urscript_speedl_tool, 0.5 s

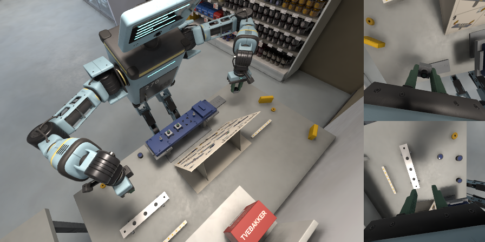R -249 645 149, 0 100 0, -63 0 77, 38. L 263 712 687, 2 100 0, -98 2 -19, 29. Base. Camera 887, -6 83 56, 100 7 0

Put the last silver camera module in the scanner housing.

speedl(in_tool([0.000, 0.000, 0.000, 0.00, 0.00, 0.00]), a=5) # right
rq_move(168) # right
speedl(in_tool([0.093, 0.226, -0.112, 0.00, 0.01, -0.39]), a=5) # left
rq_move(255) # left
set_base([0.000, 0.000, 0.000])
